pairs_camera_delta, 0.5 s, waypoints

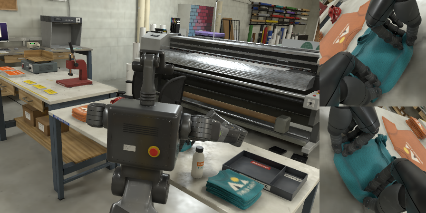R 187 229 1773, -16 93 34, -97 -21 14, 4, tips 16 34 125, 22 52 126, 4 54 126, -13 48 122, -27 49 110. L 115 250 1693, -10 91 40, 31 41 -86, 1, tips 17 -39 125, 22 -53 126, 4 -56 126, -13 -48 122, -27 -49 109. Base. Camera 778, 6 -95 -31

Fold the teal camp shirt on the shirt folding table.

R: position x=+1 y=-6 z=+0 rotation rx=-1.0 ry=+0.3 rz=-1.0 grip=-4 thumb thumb_x=+2 thumb_y=+29 thumb_z=-12 index index_x=-2 index_y=-16 index_z=-7 middle middle_x=+1 middle_y=-8 middle_z=-4 ring ring_x=+0 ring_y=+0 ring_z=+0 little little_x=+0 little_y=+0 little_z=+0 | L: position x=-2 y=-7 z=-2 rotation rx=-0.9 ry=+0.5 rz=-0.9 grip=-1 thumb thumb_x=+1 thumb_y=-27 thumb_z=-12 index index_x=-2 index_y=+14 index_z=-7 middle middle_x=+1 middle_y=+9 middle_z=-3 ring ring_x=+0 ring_y=+0 ring_z=+0 little little_x=+0 little_y=+0 little_z=+0 | base forward=+0 left=+0 turn_left=+0.0
